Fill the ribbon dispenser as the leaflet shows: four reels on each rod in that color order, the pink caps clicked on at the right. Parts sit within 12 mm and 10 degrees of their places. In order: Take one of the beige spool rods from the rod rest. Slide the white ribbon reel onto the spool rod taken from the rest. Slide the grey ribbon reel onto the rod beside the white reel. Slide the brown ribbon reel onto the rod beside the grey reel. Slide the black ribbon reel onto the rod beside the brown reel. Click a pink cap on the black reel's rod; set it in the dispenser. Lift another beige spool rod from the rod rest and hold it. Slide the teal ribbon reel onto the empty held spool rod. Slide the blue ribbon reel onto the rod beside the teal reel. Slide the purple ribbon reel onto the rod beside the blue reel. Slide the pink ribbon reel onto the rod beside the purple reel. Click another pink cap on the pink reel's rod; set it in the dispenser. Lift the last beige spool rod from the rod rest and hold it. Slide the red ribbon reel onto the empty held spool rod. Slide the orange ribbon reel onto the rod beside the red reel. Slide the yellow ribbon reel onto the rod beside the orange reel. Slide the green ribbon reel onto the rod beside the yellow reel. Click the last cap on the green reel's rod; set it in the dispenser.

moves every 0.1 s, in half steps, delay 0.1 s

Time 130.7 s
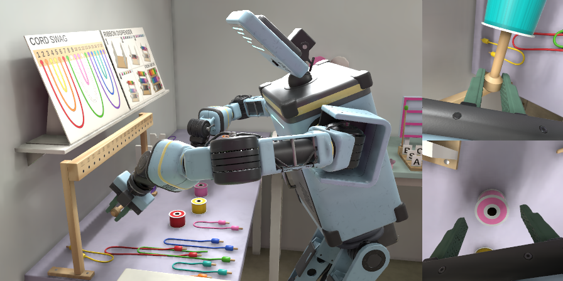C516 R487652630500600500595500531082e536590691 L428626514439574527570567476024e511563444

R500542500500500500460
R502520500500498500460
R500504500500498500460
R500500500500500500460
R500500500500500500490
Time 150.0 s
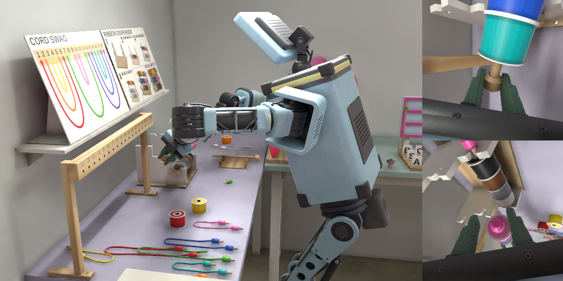C516 R488621688436566462576549458042e589592749 L453626631444574537567566467024e483565536

B498471461
B499473464
B499476468
B499479472
B499482476
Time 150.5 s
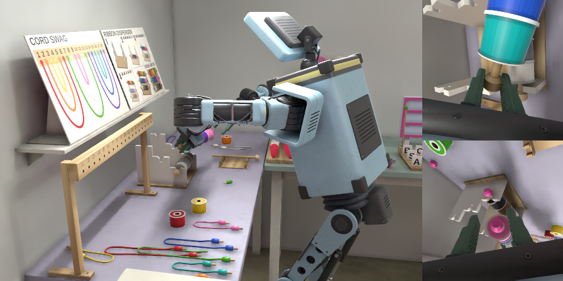C516 R509621717431566471569549447042e618592762 L466626665450574544561567457024e482565567

B499485480
B499489485
B500492490
B500496495
hold
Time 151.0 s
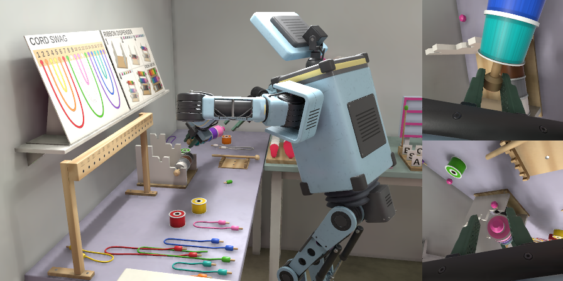C516 R521621729429566476565550442042e633592767 L475626681453574548558567453024e483565582

hold
hold
hold
hold
hold
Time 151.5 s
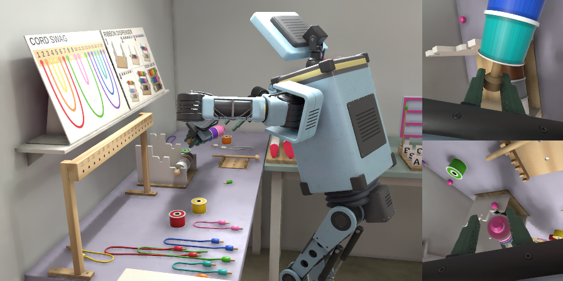C516 R520621729429566476565549442042e633592767 L475626681453574548558567453024e483565582

hold
L489494475499490499500
L477488448497478500500
L467482425496470501500
L460478410493464501500e513490451
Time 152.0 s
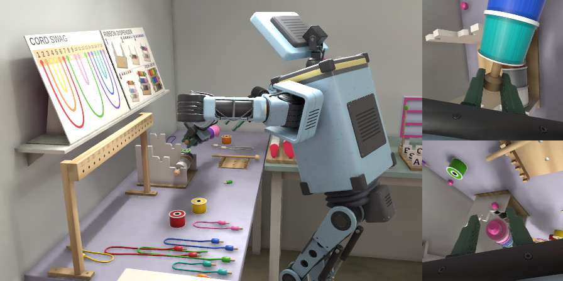C516 R521621729429566476565549442042e633592767 L471624674448575541563566458024e484565579

L456476403490460501500e514488450
L454480404490460501500e515496457
L449488419493466501500e513500464
L440496439494472500500
L434506462496482501500
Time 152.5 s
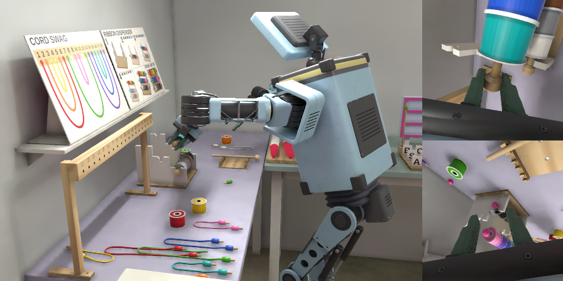C516 R521621729429566476565549442042e633592767 L458620650438577516573564476024e487563566

L431512486499490501500
L442516501
L456512507
L476506506501500501500
L493502501
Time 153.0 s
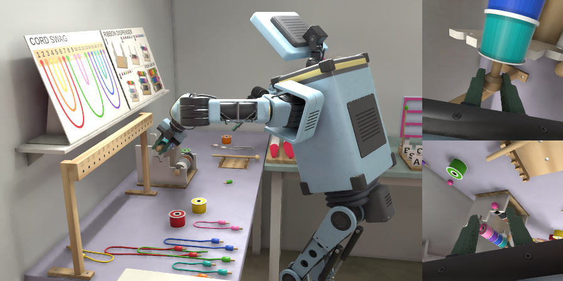C516 R521621729429566476565549442042e633592767 L443623647437577510575564480024e487565567

hold
hold
L500510508493498501500
L501520516487498504500
L503516524491500502500
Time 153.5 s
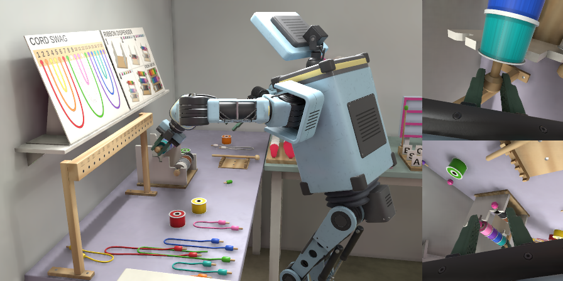C516 R521621729429566477565550442042e633592767 L443625648436577506574564478024e486565569

L504508526
L503510516503500500500
L503520506507500499500e500502503
L501528501509500498500
L500532497511500498500
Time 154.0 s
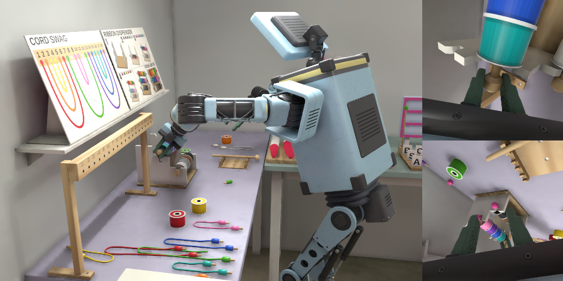C516 R521620729429566477565550442042e633592767 L443629653436576507574564479024e484566575

L500538497511500498500
L500534500510500499500
L500528500507500499500
L501520499504500499500
L501512499
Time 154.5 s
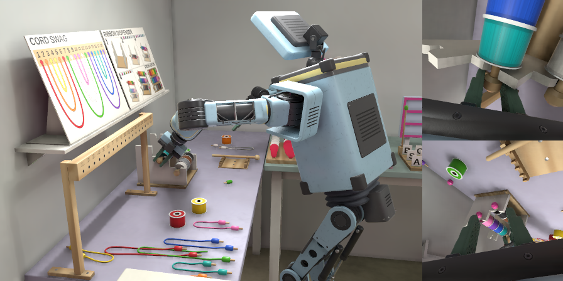C516 R521621729429566476565549442042e633592767 L443638652437576513575564485024e485570573

hold
hold
hold
L500502500497502500515
L500502500497502500514
L501500499
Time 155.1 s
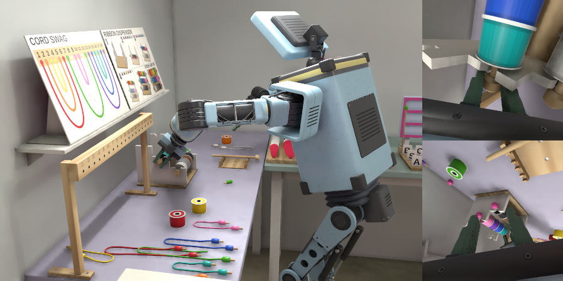C516 R521621729429566476565549442042e633592767 L443639652437577513575564484032e485570573

L500498500
R511500506504492499500 L510486499
R527498519511478498500 L529464496
R545498532516466497500 L554452492501494499497
R559498539520456495500 L576456489503486495507
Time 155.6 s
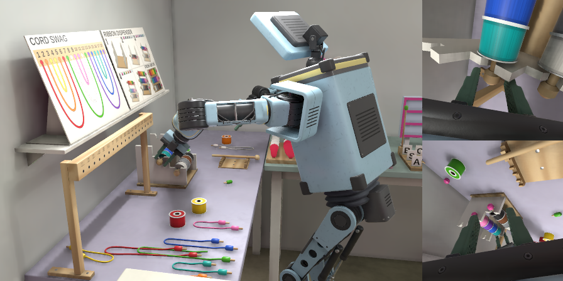C516 R524620732432568473571552453042e635591768 L447634652437577513575564484035e485569572

R564498542523450496500 L597474494506476489500e497484511
R565498546526448496500 L613496501509464484500e489488536
R568500549526448496500 L621510515511456479500e485498567
R569496551526446496500 L620514535511452479500e482502594
R569500551527446494500 L614518556511452479500e485508615
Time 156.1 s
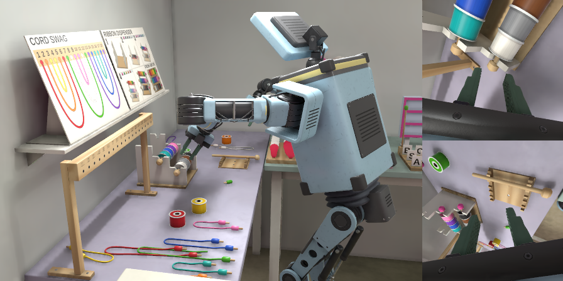C516 R542620744450578462584554502042e646586770 L476631652446584502583554513035e484567577

R569500551527446494500 L607520571511454479500e493516624
R568496552526446496500 L599518581511456479500e503518623
R568498552524446494500 L594518585510458481500e513522620
R569498553527448494500 L590516589510460481500e522526612
R569498553527448494500 L588516590511460482500e528528604
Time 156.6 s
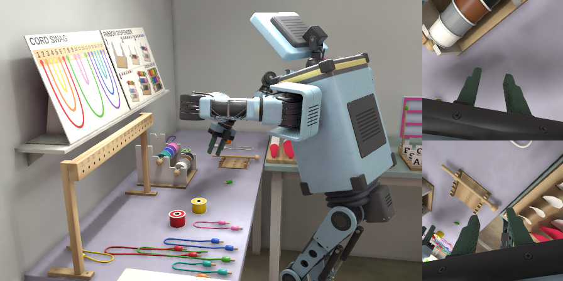C516 R563619760475591466569541560042e653581771 L506636675466594491577533555035e485572616

R569500553526448493500 L591518590511460482500e534530598
R568496555526446496500 L591516593511460482500e542530592
R566496556526446496500 L590516591511460482500e545530583
R566496556527448494500 L590516591512460481500
R565498555527450494500 L590518591512460481500
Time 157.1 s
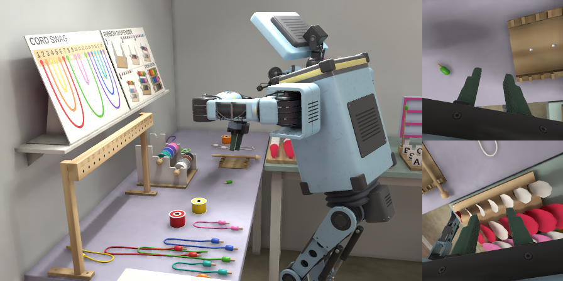C516 R582619775493598482531519593042e661577771 L531641700486599490554515583035e496581641

R561494553524450494500 L588514593511460482500
R553496547520456495500 L586516590511462482500
R543498539517464498500 L579522585511464485500
R528498526511476498500 L560532567509472489500
R512500511 L535546539507484493500
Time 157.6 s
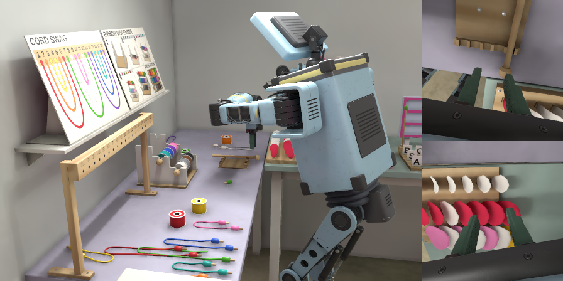C516 R594618787499600499497501600042e668575769 L552645721503600496526503597035e510587655

L512544516504492496500
L501522504
L499504501
hold
hold
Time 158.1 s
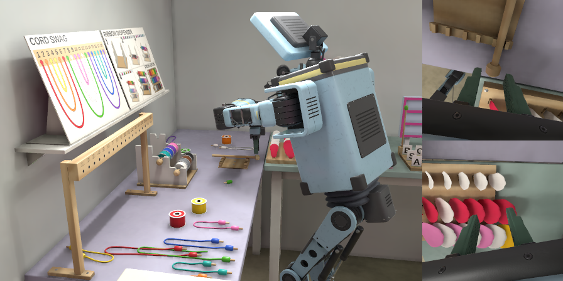C516 R595618787500600500495501600042e669575769 L555652725505600499520500598035e515592658

hold
hold
R499500499 L499500499
hold
R499500499
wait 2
L504514502500498500500
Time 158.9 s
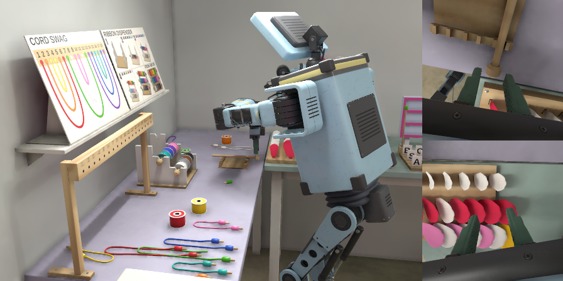C516 R595618787500600499495501600042e669575769 L555652725505600499521500598035e515592658

L507528502
L507534502500498500500
L503534500
L500532500
L500528500
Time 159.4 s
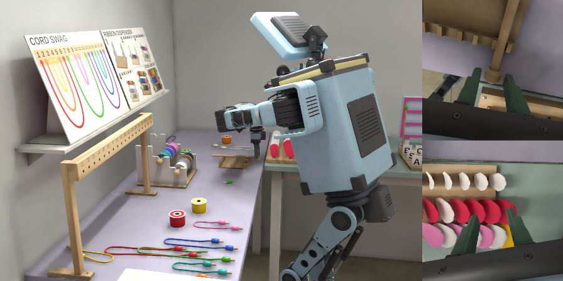C516 R595618787500600499495501600042e669575769 L556658725505600499519500598035e517595658

L500518500
L500506500501500501465
hold
L500500500500500500500
hold
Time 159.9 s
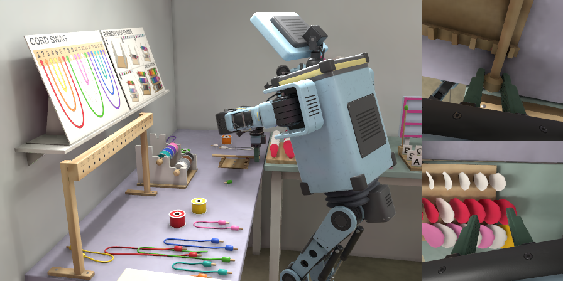C516 R595618787500600499495501600042e669575769 L556662725505600499519500598024e517597658

L500494500
L500470500
L500442500
L496424496499504501500
L491418490499510501500
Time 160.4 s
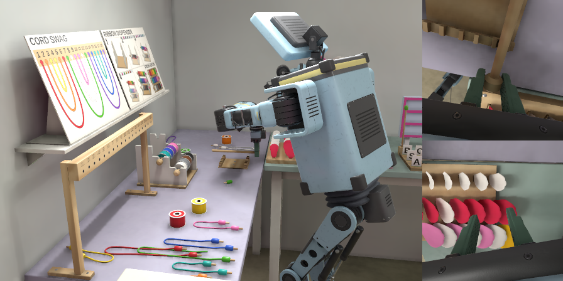C516 R595618787500600499495501600042e669575769 L556654725505600499520500598024e516594658

L476424476500522503500
L463434461500536506500
L455446449498546507500
L451456445497550508500
L448462445498550510500
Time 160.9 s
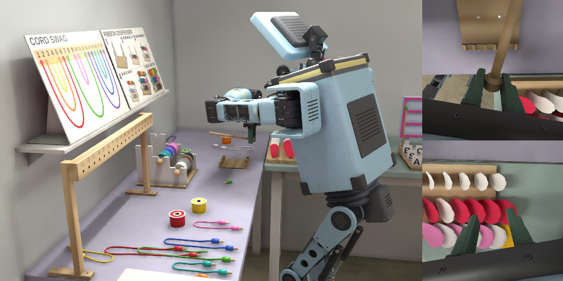C516 R595618787500600499495501600042e669575769 L547636715500600498548502588024e507583653

L448462445500550508500
L448462445497550508500
L451464445497550508500
L452462446500550508500
L451462448500550508500
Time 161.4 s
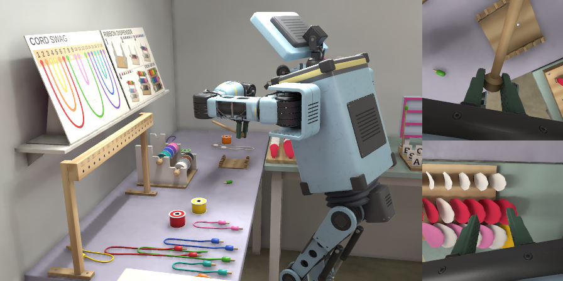C516 R595618787500600499495501600042e669575769 L533625700491600500583508555024e495575639

L449462446497550508500
L449462446497550508500
L451462448500550508500
L449462446500550508500e477472424
L451462445498550510500
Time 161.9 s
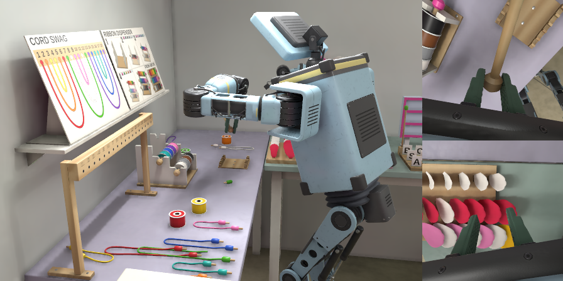C516 R595618787500600499495501600042e669575769 L520615686484598506598516511024e486568620

L450462448498552510500
L451462448498550507500
L451462448498550507500
L452462446498552510500
L453462448498550510500
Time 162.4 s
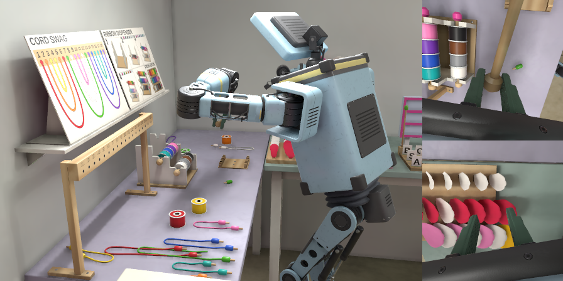C516 R595618787500600499495501600042e669575769 L506604671480597514590523464024e482564597

L457466452498544507500
L465474461500536506500
L479486479498522504500
L492494494
hold
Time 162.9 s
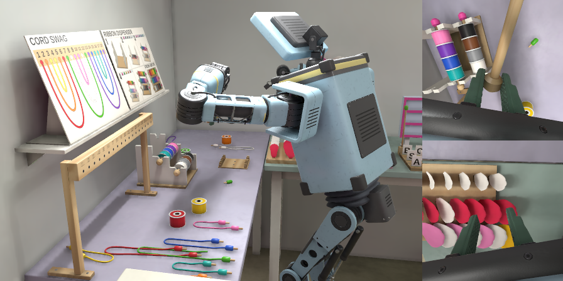C516 R595618787500600499495501600042e669575769 L497598661480596520573528437024e484563579

hold
hold
hold
B500501502
B502505508
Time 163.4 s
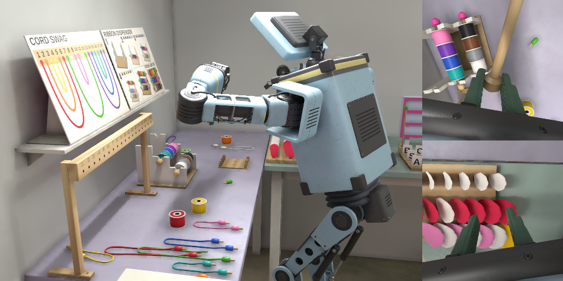C516 R595618787500600499495501600042e669575769 L497598661480596519573528437024e484563580

B503511517
L496502498502500499500 B504517525
B506522533
B507526540
B508530546
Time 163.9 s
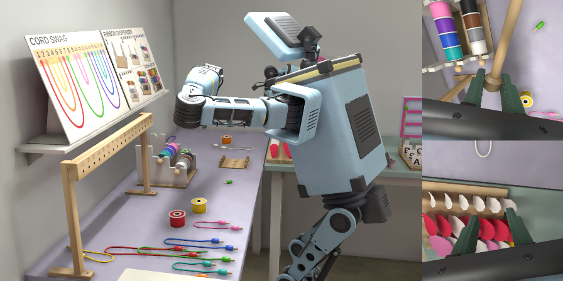C516 R574618780500600499486501599042e653575769 L488598646479596518578528444024e482563566

B508532550
B509534554
B509536556
B509537556
B508536554
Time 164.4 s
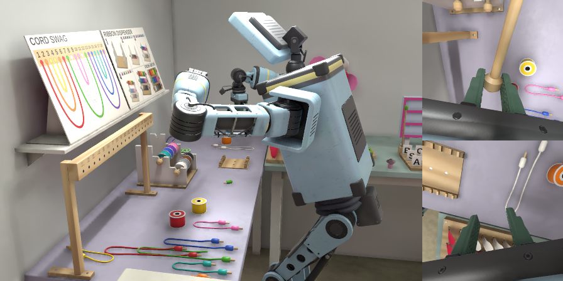C516 R526618754501600499465501594042e602575760 L471598605475596513589528463024e484563522

B508534553
R503500501501500502500 B508531549
B507528544
B506524538
B505519530
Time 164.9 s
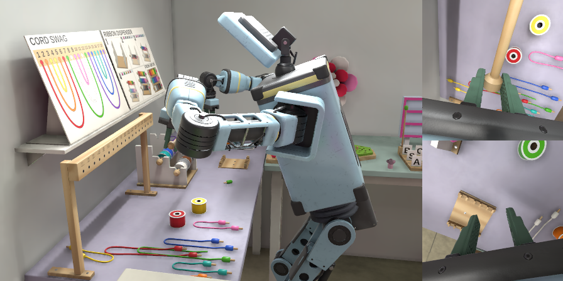C516 R492618726500600500449500586042e567575745 L465598569474596508594528479024e492563490

B504514522
B503509514
B502504506
hold
hold
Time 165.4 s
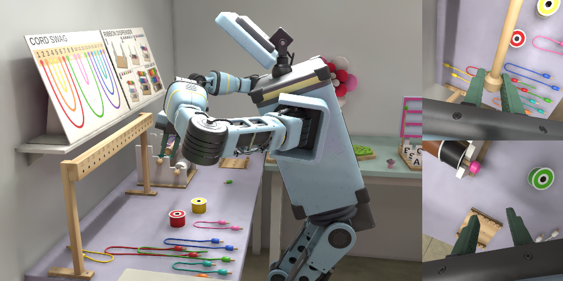C516 R484618717500600500445500583042e558575740 L465598559473596507595528483024e495563482

hold
hold
hold
hold
R500500500
hold
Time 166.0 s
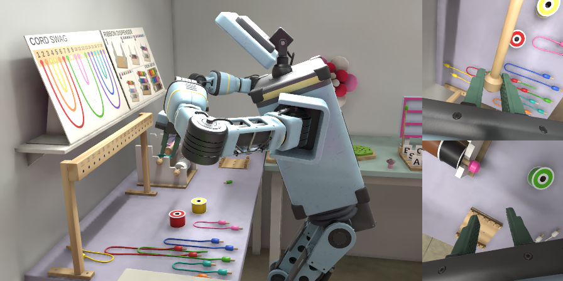C516 R484618718500600500445500583042e558575740 L465598560473596507595528483024e495563482

hold
R503506465496492501540 L493500485500512500500
R506514427491482504500 L486500468500524500500
R509518398489476504500 L482502459500528500500
R511518380487472505500 L482502459500530500500
R512520373485470505500 L482500459500532500500
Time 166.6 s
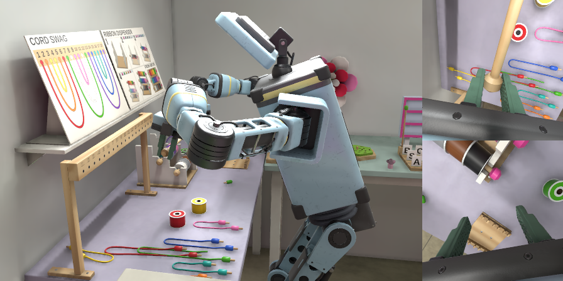C516 R486621701498600493433504575082e555578739 L462598553475596511590528467024e501566476

R512522375485470505500 L482500461500530500500
R512522375485470505500e457516480 L485502464500526498500
R510522374483468505500e450518475 L486502470500522498500
R506520375483468505500e445524468 L490500482500514500500
R504522373485470505500e437530459
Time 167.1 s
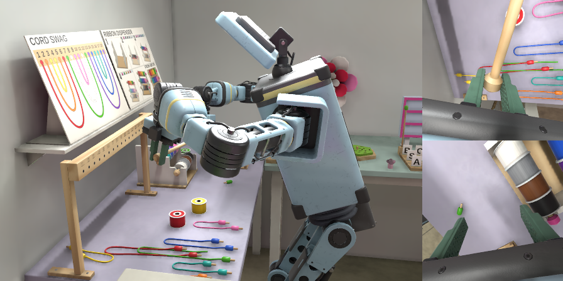C516 R489626670497598480416508554082e545582735 L457598544478596517580527447024e507567471

R496520374485470505500e434532452
R490524376483468505500e432534442
R480522376483468505500e432532434
R474522379483470505500e432530426
R466522380483470505500
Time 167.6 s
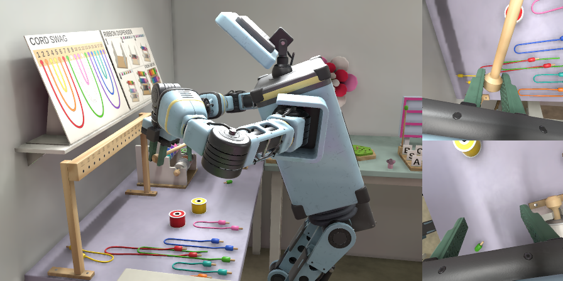C516 R487632635501594465404510525082e527591720 L457598544479596518579528445024e507567470

R461520383485468505500
R457520384485468505500
R457522384483470505500
R455520385483470507500
R455520386485470507500
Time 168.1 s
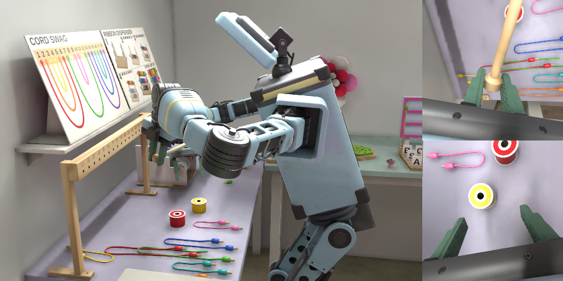C516 R477638602509588453400507494082e511599695 L457598544479596517579527445024e507567470

R458524388485472505500
R464530397487474505500
R477540425491482504500
R491544453494492503500
R496530480
